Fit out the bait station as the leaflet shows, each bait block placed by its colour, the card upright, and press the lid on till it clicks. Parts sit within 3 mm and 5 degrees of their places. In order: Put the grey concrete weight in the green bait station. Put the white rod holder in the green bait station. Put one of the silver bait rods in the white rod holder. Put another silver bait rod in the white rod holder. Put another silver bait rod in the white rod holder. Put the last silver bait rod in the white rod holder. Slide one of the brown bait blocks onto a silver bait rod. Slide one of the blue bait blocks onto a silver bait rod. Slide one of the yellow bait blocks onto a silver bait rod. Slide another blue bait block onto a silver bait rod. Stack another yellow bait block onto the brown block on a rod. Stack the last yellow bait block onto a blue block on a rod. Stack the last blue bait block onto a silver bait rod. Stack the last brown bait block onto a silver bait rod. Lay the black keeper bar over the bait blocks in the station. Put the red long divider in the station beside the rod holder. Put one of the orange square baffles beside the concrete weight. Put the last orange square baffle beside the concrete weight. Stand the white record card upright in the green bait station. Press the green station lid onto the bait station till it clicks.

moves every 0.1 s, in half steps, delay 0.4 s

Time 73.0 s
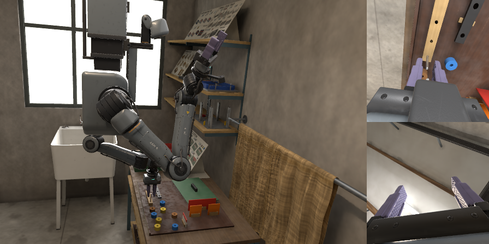C514 R532486502533414460536472589094e503616506 L470715618500600499595500530024e387637615

hold
hold
hold
hold
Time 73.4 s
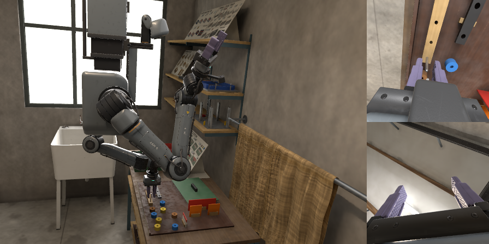C514 R532486502533414460536472589094e503616506 L470716618500600499595500530024e387637615

hold
hold
hold
L503478503
